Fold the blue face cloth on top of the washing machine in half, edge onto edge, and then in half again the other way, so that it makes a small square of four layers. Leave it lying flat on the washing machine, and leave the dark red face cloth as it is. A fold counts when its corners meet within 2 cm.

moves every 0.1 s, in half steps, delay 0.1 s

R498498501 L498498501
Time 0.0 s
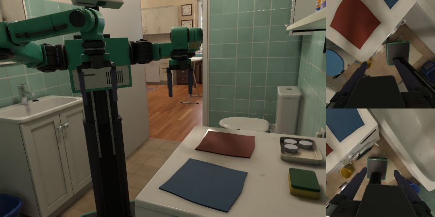C516 R451545428500600500407500463080e379496426 L517556490500600500407500463080e529512560

L496498501
L489500497497498503500
R497500503 L478500487494496510500
L467498476492494517500
L456496466488490524500
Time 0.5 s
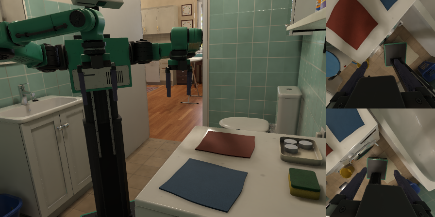C516 R451545428500600500407500463080e379496426 L513557487493600496408492461080e529512559

L445492456485486531500
Re500500500 L434484447483480539500e506490490
L426476437484474548500e508488490
L421464428483466554500e507492488
L425450418485458562500e507494486
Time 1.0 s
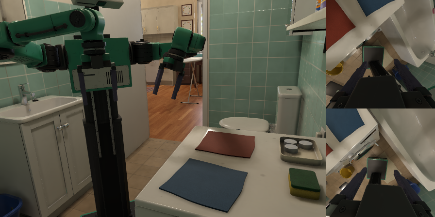C516 R451545428500600500407500463080e379496426 L495552472459589478429454446080e531510555

L435438408489448569500
L454428396493440576500
L480424385499430583500
L514428379509422589500
L552444375516414593500
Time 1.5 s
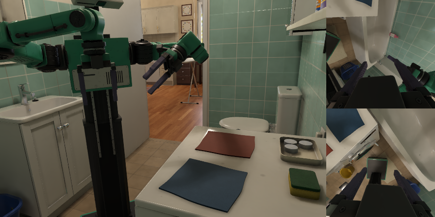C516 R451545428500600500407500463080e379496427 L487534443433547443513432428080e534511549

L591472375525408595500
L627512386533402595500
L656560408541396595500
L674612438551390592500
L674656479556388589500
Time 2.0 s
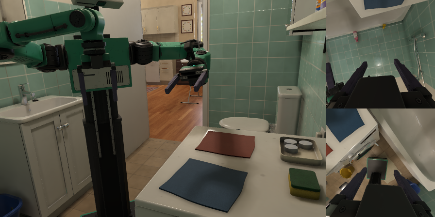C516 R451545428500600500407500463080e379496426 L522543415475531408597507476080e537514543

L660674520559388584500
L627654543555394577500
L579602539543408569500e505516472
L539538515529422565500e505518464
L512516499526426568500e506522451
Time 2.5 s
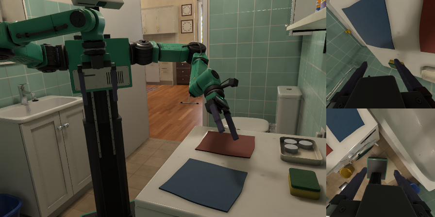C516 R451545428500600500407500463080e379496427 L551575420515567427549559564080e538518536

L498530499532422568500e507520430
L488554509539416564500e503524417
L477558516545418554500e498520412
L463546518545424544500
L455522510540434533500
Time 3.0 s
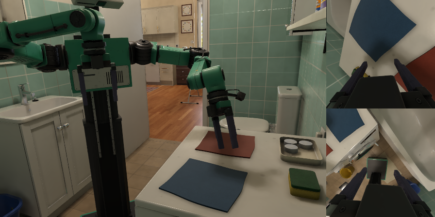C516 R451545428500600500407500463080e379496426 L547588422510594468460534585080e538523516

L450504499531444523500
L450492490525454516500
L454490489521460511500e476516438
L458490490517468508500e476518448
L462492496514474507500
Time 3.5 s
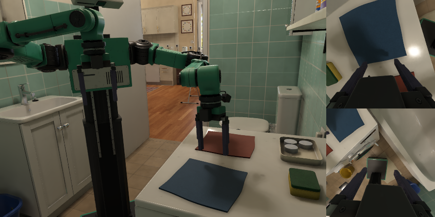C516 R451545428500600500407500463080e379496427 L536588421503600492426508566080e534525502

L468492498512480505500
L477492498507486502500
L485494500504492501500
L492496502502496501500
hold
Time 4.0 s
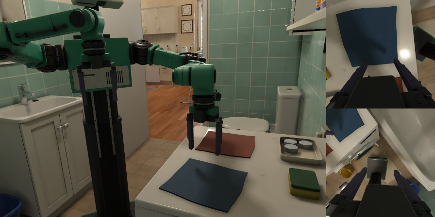C516 R451545428500600500407500463080e379496427 L530586420500600500417500555080e531527495

hold
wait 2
L497496503
hold
hold
L499502502500500500490
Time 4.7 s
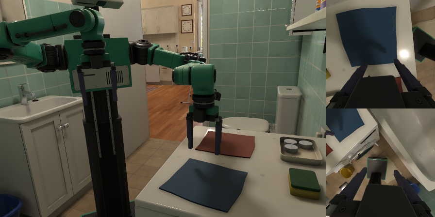C516 R451545428500600500407500463080e379496427 L530586420500600500416500555080e531526495

L499520502
L499540502500500500480
L499550502
L499548502499502498500
L497530503
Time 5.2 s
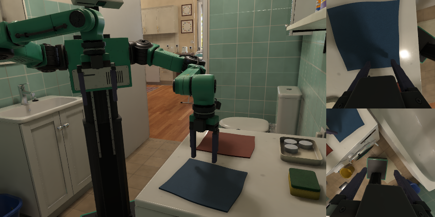C516 R451545428500600500407500463080e379496427 L530597420500600500417500555060e529530495

hold
L498498501
hold
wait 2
L498500501
L498504501500498500500
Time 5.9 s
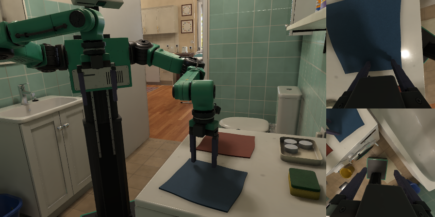C516 R451545428500600500407500463080e379496427 L530598420500600500417500556060e529531495

L497506503
L499506502
L499506502
L499508502
L499508502
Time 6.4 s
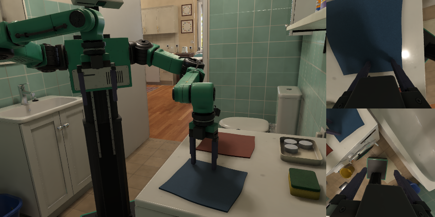C516 R451545428500600500407500463080e379496427 L530600420500600500416500555060e529532494

L499508502
L498510501
L498512501
L498498501
hold
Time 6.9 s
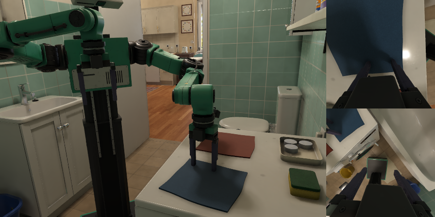C516 R450545428500600500407500463080e379496427 L530601420500600500416500555060e528532494

hold
hold
L499500502
hold
hold
R494498502 L499502502499500502500
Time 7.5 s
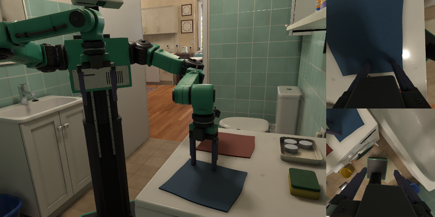C516 R450545428500600500407500463080e379496427 L530601420500600500416500555060e528532494

R488498501 L496502507499498502500
R481500499 L493502522500494500500
R475500498 L489502536500488500500
R468498498 L487502545500484500500
R467498498 L487502547502484501500
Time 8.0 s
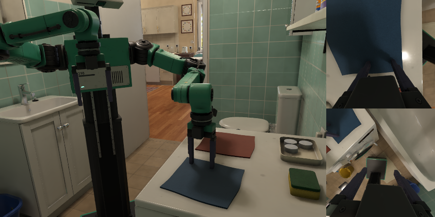C516 R445545427500600500407500463080e374497427 L528601425500600498412501548060e532532501

R465498499 L489502544502484501500
R466498496 L489496538502486501497
R470498495 L493476522501492502500
R475500498 L508458500495496505490
R482500501 L543460466483498515490
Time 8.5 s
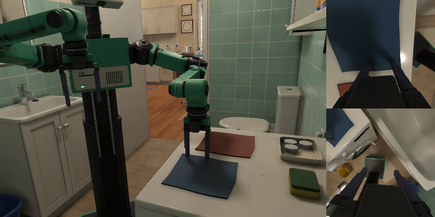C516 R438545426500600500407500463080e367498428 L526598432499600498408500540050e534531507

R487498499 L572474442473498522488
L587486428471498522500
L587494428472500520500
L569506441479500514500
L546514461486498508500
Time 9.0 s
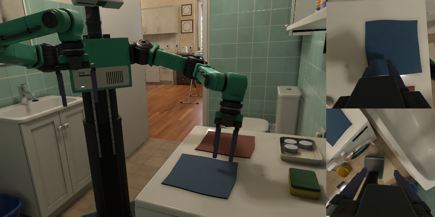C516 R436545425500600500407500463080e365498429 L548594415479595475409490540038e531530499

L520508482
hold
L499496502498500499500
hold
hold
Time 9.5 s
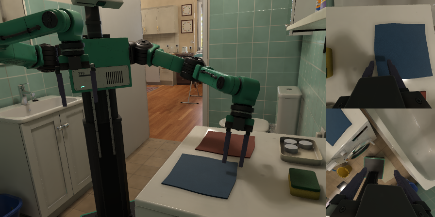C516 R436545426500600500407500463080e365498429 L550595412478593472409490540038e530530496

L498500501
L497504497
L495506495499502498500
L495506495
L497506495499502498500
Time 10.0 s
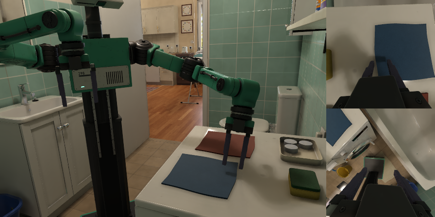C516 R436545426500600500407500463080e365498429 L550597411478593472409491541038e529531494

R499500502 L497504495
L497504495500502500500
L497506495500502500500
L497506495499502498500
L497506495499502498500
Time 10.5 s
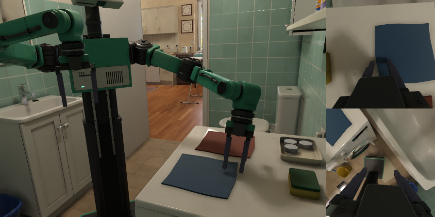C516 R436545426500600500407500463080e365498429 L550599409478594472410491542038e526531490

L495506497
L496508499500502500500
L498508501
L499508502
L497510503
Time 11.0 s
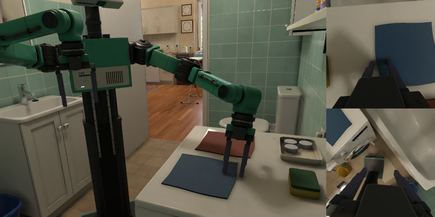C516 R435545426500600500407500463080e365498429 L550601408478594473411491544038e524531487

L499498502
hold
hold
hold
hold
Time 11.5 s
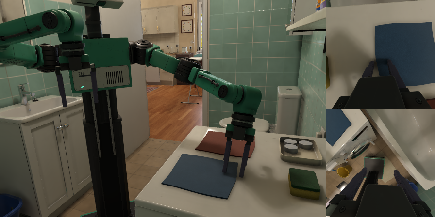C516 R436545426500600500407500463080e365498429 L550601408478594473411491544038e524531487

hold
L495502505499498498493
L492502508
L488502511501500502500
L490502509503500503493
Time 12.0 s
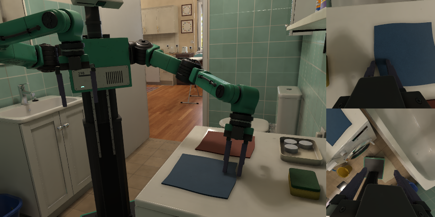C516 R436545426500600500407500463080e365498429 L549601408478594472410492543031e525532489

hold
L497502503501500502493
L495502503
L493500504
L493500506499500498500
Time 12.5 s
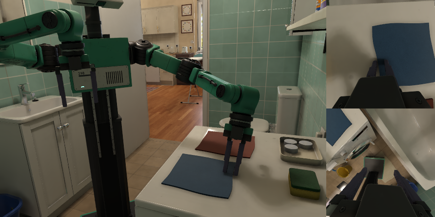C516 R436545426500600500407500463080e365498429 L548601409477593473410490543021e526532490

L495500503499502496493
L495498503498500494500
L491498504498500494500
L493496506
L495494503497500497494
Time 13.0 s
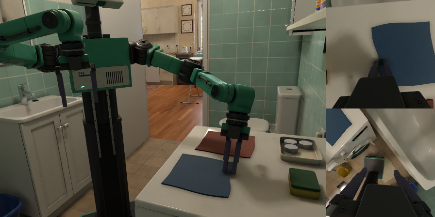C516 R436545426500600500407500463080e365498429 L547600409480594472410494543015e528533494

L495494503497500497500
L491496504499500496500
L493496504499500496500
L495494503497500497497
L495494503497500495497
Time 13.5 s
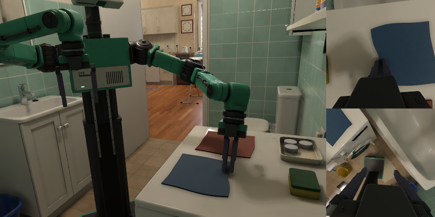C516 R436545426500600500407500463080e365498429 L546599410484594470410498543008e530533497

L491496506499500496497
L491496506499502498500
hold
L499496502500500500500
L499494502500500500497
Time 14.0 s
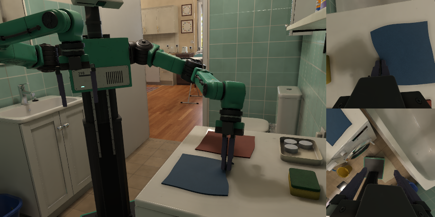C516 R436545426500600500407500463080e365498429 L545598410486594469410501543006e531533500

L499492502500500500504
L499490502
L499492502500500500504
hold
hold
hold
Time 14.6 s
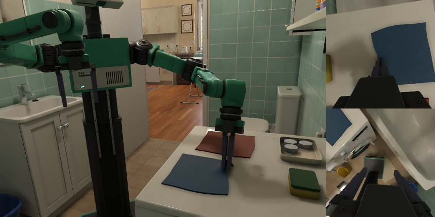C516 R436545426500600500407500463080e365498429 L545596410486594469410500543005e531533500

hold
hold
L498480501496500491490
L497462503490502478500
L486448510485502467500
L471442516482502461500
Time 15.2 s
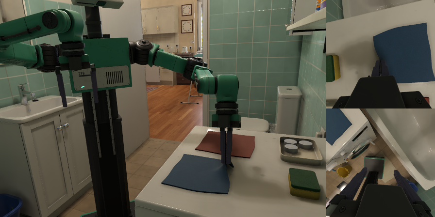C516 R436545425500600500407500463080e365498429 L544590411500593463411517543004e534531508

L451450525484500461500
L439460528485500465500
L444472525489500472500
L458484519493500481500
L476492510497498490500
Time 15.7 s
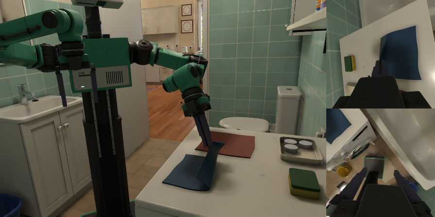C516 R436545426500600500407500463080e365498429 L531580417526584452421547539003e537530518

hold
hold
hold
hold
hold
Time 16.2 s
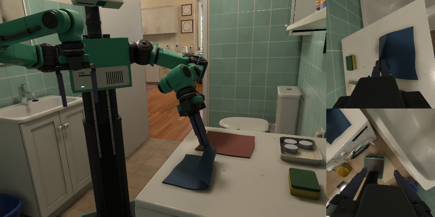C516 R436545426500600500407500463080e365498429 L530580417527583452421548538003e536531517

hold
hold
hold
hold
hold
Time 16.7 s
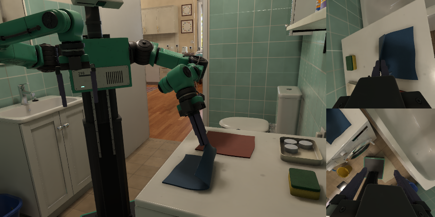C516 R436545426500600500407500463080e365498429 L530580417527583452421548538003e536531517

hold
hold
hold
hold
hold
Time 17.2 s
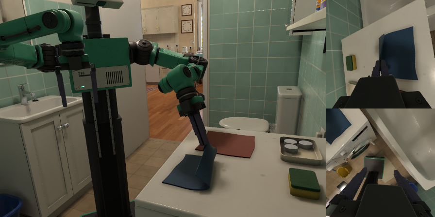C516 R436545426500600500407500463080e365498429 L530580417527583452421548538003e536531517

hold
hold
hold
hold
hold
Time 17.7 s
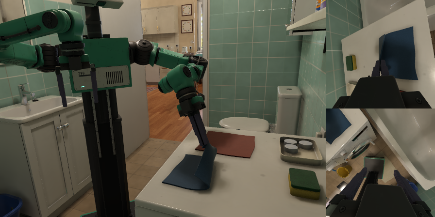C516 R436545426500600500407500463080e365498429 L530580417527583452421548538003e536531517

hold
hold
hold
hold
hold
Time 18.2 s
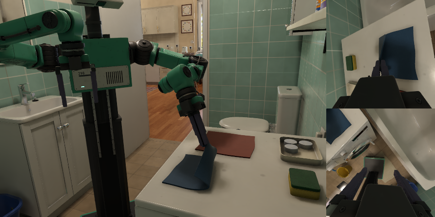C516 R436545426500600500407500463080e365498429 L530580417527583452421548538003e536531517

hold
hold
hold
hold
hold
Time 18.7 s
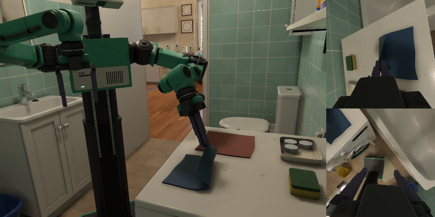C516 R436545426500600500407500463080e365498429 L530580417527583452421548538003e536531517

hold
hold
hold
hold
hold
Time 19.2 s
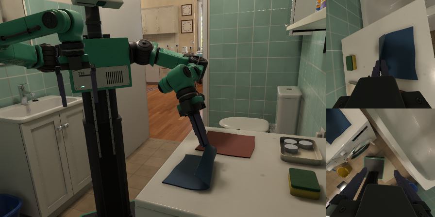C516 R436545426500600500407500463080e365498429 L530580417527583452421548538003e536531517

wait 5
L474498505487506491500
L447500512478510485500
L429514523480510489500
L425530530490506492500
L438542533
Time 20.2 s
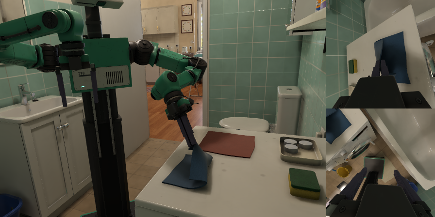C516 R436545426500600500407500463080e365498429 L517583422530574440428559537003e535535521

L459548533501498498500e492518500
L475548529504498499500
L484544525504496499500
L491542521506496498500
L495536514505496497500
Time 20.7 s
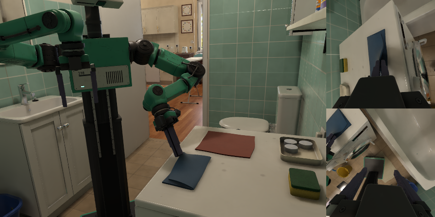C516 R436545426500600500407500463080e365498429 L510596428533575443428559536004e533540521

L496522509
hold
hold
hold
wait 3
L495492505501510502500
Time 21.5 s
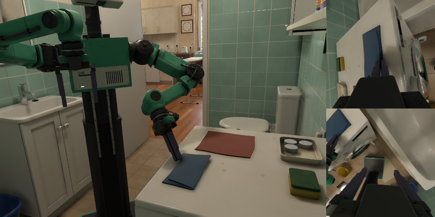C516 R436545426500600500407500463080e365498429 L510598429534576444428559536004e532541521

L492488510501520504500
L496496509
L499506504501506502500
L500506500
hold
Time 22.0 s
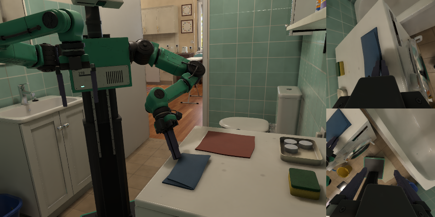C516 R436545426500600500407500463080e365498429 L509598430527576441431558544004e534538524

hold
L499500502
hold
L492498508500504500500
L487494514501510498500
L490498511
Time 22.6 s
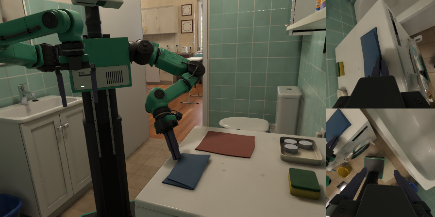C516 R436545426500600500407500463080e365498429 L509598431527576441433559545004e534537526

L497504505
hold
hold
hold
L500500500498502501510
L500500500499502502500
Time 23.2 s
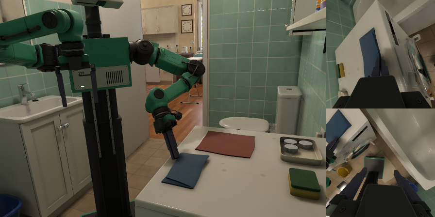C516 R436545426500600500407500463080e365498429 L508598432526576440434559547004e534537526

hold
L499496502501500502507
L491488506503500505500
L487480507510500514504
L489468507522500529500
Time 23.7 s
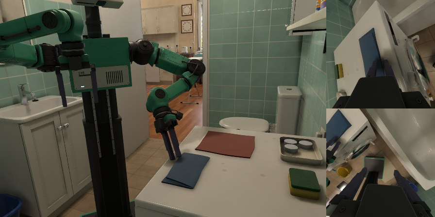C516 R436545426500600500407500463080e365498429 L507597433522578442432555548025e535535527

L491460504532496543504
L490466501527480540500
L490480494520462528504
L490490486517448518500
L490492478513440511504
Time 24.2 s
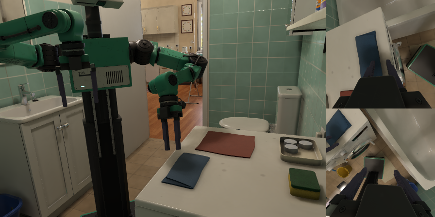C516 R436545426500600500407500463080e365498429 L505590432505592462411521540033e536532519

L492494471512436507500e478526425
L493494467512436507504e473520420
L494494460513438509500e467518420
L493496458513438509505e461514421
L493496458512436507500
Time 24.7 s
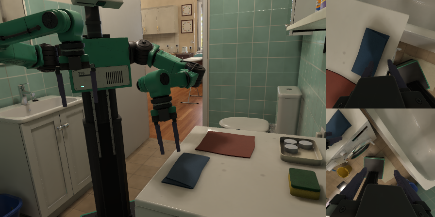C516 R436545426500600500407500463080e365498429 L503589423514597480402511485046e528538498

L493496458512436507504
L494496460512438507500
L494498462510438508500
L494510462510438508500
L494524462510438508500
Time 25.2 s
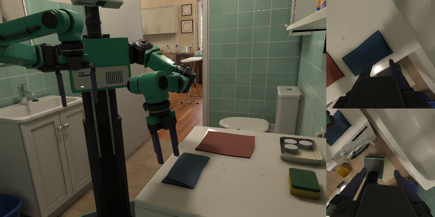C516 R435545426500600500407500463080e365498429 L502589411512599501427509432050e514538480

L495532464508448506500
L497532472505460505500
L498520486502478501500
L501506496
hold
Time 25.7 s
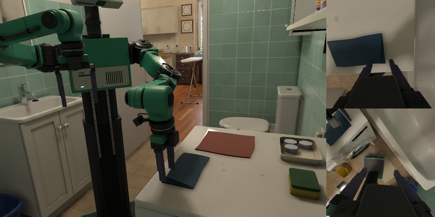C516 R435545425500600500407500463080e365498429 L500596404505599512456513411050e502535472

hold
hold
hold
hold
L501500504
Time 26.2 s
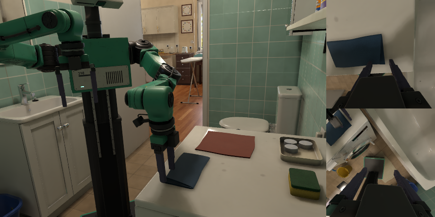C516 R435545425500600500407500463080e365498429 L501596403505599511455512411050e502535472

hold
L501498504
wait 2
L501500504
L503504503500498500500
L503506503500496500500
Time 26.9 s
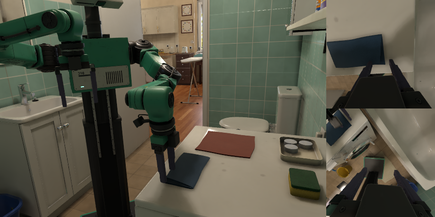C516 R435545426500600500407500463080e365498429 L501597404505599511456512411050e502536472

L503506505
L503506505498498501500
L503506503498496501500
L503508503
L501510504
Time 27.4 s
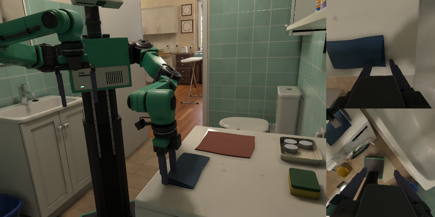C516 R435545426500600500407500463080e365498429 L502599404505599511458512410050e503536472

L501510504
L501508504
L499508504
L501512502
L501498502
